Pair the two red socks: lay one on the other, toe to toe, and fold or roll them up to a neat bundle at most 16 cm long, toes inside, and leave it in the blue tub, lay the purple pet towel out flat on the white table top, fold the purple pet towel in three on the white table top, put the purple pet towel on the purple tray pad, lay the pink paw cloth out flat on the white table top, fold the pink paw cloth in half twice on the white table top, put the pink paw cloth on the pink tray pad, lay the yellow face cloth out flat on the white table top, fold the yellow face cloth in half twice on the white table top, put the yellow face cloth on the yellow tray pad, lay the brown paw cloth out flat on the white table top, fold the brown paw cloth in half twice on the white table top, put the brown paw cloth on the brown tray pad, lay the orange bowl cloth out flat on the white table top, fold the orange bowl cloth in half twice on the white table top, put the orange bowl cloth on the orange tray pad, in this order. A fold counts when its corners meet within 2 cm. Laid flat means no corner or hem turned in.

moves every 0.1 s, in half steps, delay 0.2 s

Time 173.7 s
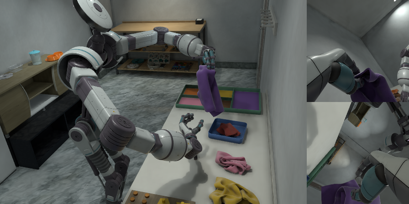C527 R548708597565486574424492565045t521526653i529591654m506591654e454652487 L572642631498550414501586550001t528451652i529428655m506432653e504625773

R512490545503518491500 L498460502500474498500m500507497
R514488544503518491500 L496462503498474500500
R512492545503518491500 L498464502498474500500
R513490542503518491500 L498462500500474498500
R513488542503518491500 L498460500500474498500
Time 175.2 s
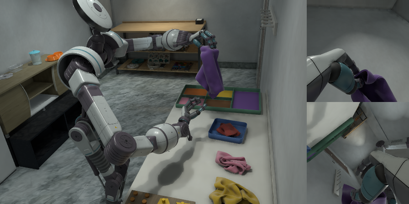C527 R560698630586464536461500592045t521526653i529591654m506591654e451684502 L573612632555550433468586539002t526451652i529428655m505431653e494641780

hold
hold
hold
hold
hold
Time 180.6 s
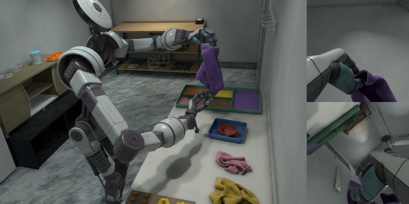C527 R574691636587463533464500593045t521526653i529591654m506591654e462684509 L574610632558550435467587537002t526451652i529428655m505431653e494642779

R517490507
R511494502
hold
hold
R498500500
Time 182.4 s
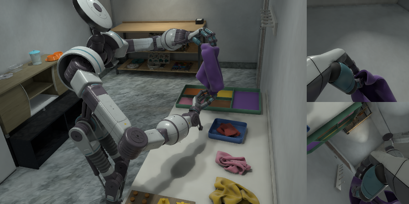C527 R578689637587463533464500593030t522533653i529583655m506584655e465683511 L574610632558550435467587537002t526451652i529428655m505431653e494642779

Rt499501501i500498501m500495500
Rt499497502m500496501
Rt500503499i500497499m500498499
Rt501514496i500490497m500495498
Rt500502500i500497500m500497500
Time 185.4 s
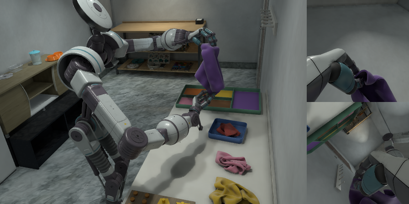C527 R578689637587463533464500593000t521550652i531568654m506566652e465683511 L574610632558550435467587537002t526451652i529428655m505431653e494642779

hold
hold
hold
hold
hold
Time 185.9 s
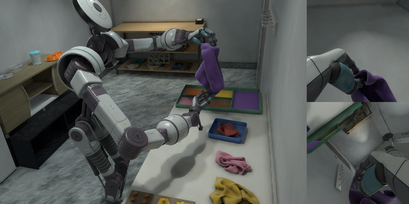C527 R578689637587463533464500593000t521550652i531568654m506566652e465683511 L574610632558550435467587537002t526451652i529428655m505431653e494642779

hold
hold
R492502487503500506500 L499502504502502500500
R483506474504502511500e480492477 L495506509504504499500
R475508460503502518500 L492510514504506501500
R469506451504502522500 L491514516505508503500
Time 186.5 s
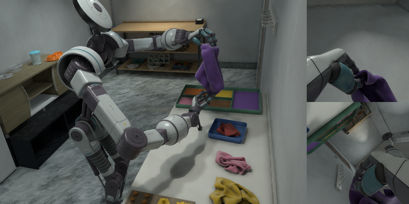C527 R576690635588466532465497594000t521550652i531568654m506566652e462682509 L573611633557551435467586539002t526451652i529428655m505431653e493640781

R465510441507502527500 L489518518507510503500
R463510439507502529500 L489522516507512503500
R463508439507502529500 L486522515507514503500
R465508439507502529500 L486524513507512503500
R465504437507502529500e453458449 L486526513507512503500
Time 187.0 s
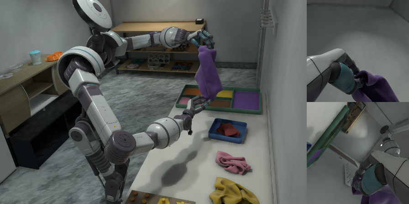C527 R567693620595487529469485594000t521551651i531568654m506566652e449677496 L570616637549555433470583546002t527451652i529428655m505431653e488632787

R465498437507502529500 L483528509507512503500
R467496441507502529500 L485528507507512503500
R468496447507502529500 L482528503509512503500
R471496452507502527500 L484528501507512503500
R476496457506502523500 L486526502507510503500
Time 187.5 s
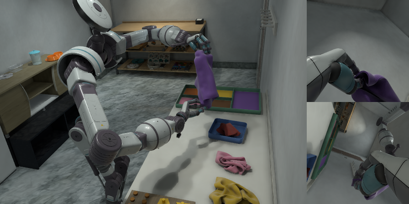C527 R558694604596511527477471593000t520551651i531567654m506566652e437666484 L566624639541560432473580554002t527452652i529428655m505432653e483621790

R477498461504502522500 L486526502507510503500
R476496457504502524500e477440472 L484526503507510503500
R473496450507502529500 L482534501507510503500
R472496442508502533500 L480542501509512505500
R470496442508502533500 L478546504509514505500
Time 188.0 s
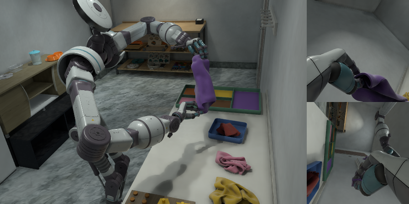C527 R552693592591531526487462592000t520551651i531567654m506566652e430652477 L561631640534564431477577560001t527452652i529428654m505432653e482606791

R470492444508502533500 L480542503509514505500
R471492448506502533500e474422480 L480546501509512505500t498472488
R474488454505502532500 L482542499509512503500
R476490457505502530500t505526489e480434489 L481542497509512503500e512486488
R479486459507502527500 L483538495509512503500
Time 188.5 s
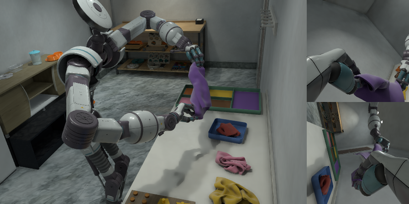C527 R543693578580554527501454589000t520551651i531567654m506567652e422632471 L555644641524569432482572567001t527452652i529428654m505432653e483597788

R479488461505502528500i498482492e483438495 L483542495507510503500i500521492e514502489
R479486463505502528500 L483540493507510503500e513510494
R479488463505502528500e487440498 L483540495507510503500e515514493
R479488463505502530500i500481492 L483542493507512503500m501507497
R481486463505502530500e488442502 L483542493507512503500i501521491e518508489
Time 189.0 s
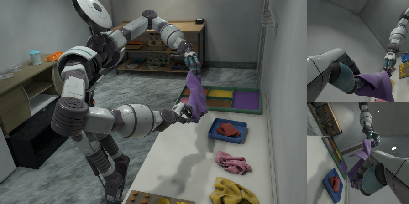C527 R536690568565570529514451586000t519551651i528568654m506567653e417616469 L550654639516574434487567573001t527452652i528428655m505432653e486598786

R481480461505504530500 L482544489506512501500
R477484459508504533500e484450503 L480554487509512503500
R475482460508502535500 L475558484509512503500t498471487
R477482459506502535500 L475556484509512503500
R479478461506502533500 L477552482509514503500
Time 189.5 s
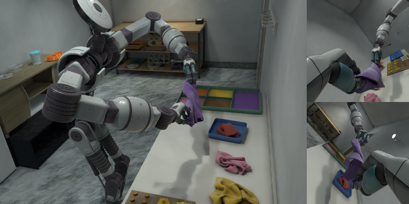C527 R529686559544583533529452582000t519551651i529567654m506568653e412604469 L545668636508578438494563578001t528452653i530429655m506432653e493601782

R479480463505504532500m501491496 L479552481509512503500
R483484471505504528500 L481546483507510503500
R488488478504502522500 L486536488504508501500
R491492485502502514500 L493524493504506501500
hold
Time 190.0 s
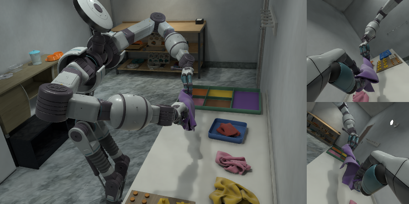C527 R523682551523590537543457579000t518551651i529567654m506569654e407604469 L539680631500581442501558581001t528452653i530429655m506432653e500602775

hold
Rm500489495 L498500502
hold
hold
hold
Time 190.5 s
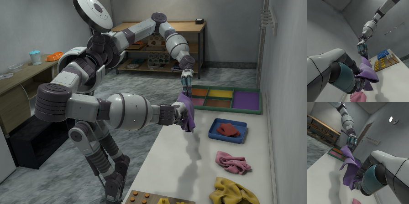C527 R522682551520591537544458579000t518551651i529567654m506569654e406604469 L538682631499582442502558582001t529452653i530429655m506432653e501602774

Ri500481492
hold
Rt507526489
hold
hold
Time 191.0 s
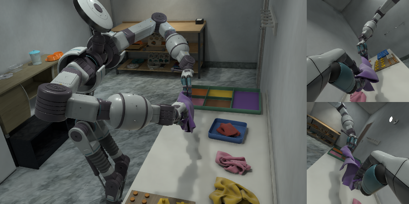C527 R522682551520591537544458579000t518551651i529567654m506569654e406604469 L538682631499582442502558582001t529452653i530429655m506432653e501602774

hold
hold
hold
hold
hold
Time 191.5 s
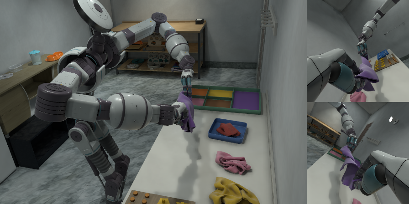C527 R522682551520591537544458579000t518551652i529567654m506570654e406604469 L538682631499582442502558582001t529452653i530429655m506432653e501601774

hold
hold
L500500498t497472488i499520492
R504498497 L499498494t495487494i499508496m500497499
R504494497502502498500e491516497 L499496492t493513500i499487500m500481501e502500498
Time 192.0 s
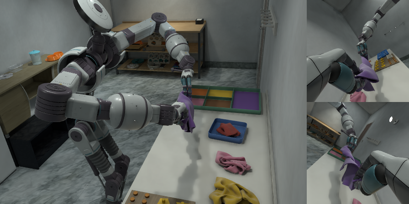C527 R522682551520591537544458579000t518551652i529567654m506570654e406604469 L538682631499582442502558582001t529452653i530429655m506432653e501602774

R502490500504502497500 L501492492t493530501i499477500m500474501
R500486502504502497500 L499486492t495535501i500472500m500480501
R501482504504502497500e487516498 L497482492t499522500i500482500m500486500
R503474506504504497500t507527488 L499478496t500507500i500493500m500493500
R503472506504504497500e481520497 L500474498
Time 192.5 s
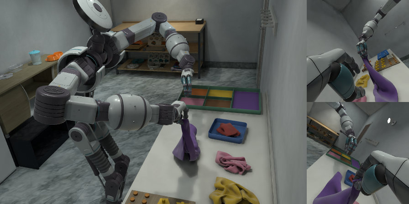C527 R523679551522589539545455577000t518551652i529567654m506568654e404607468 L538679629499582443502557582058t521482653i530402654m506406654e502600773

R503466506505504495500 L500470502i500501500
R503462506507504495500e477526498 L501466506
R505448507511506492500 L504454522e473480521
R507438507514508489500e471526499 L507446539e459488535
R508430509518510487500 L509460553500498500500e453500545
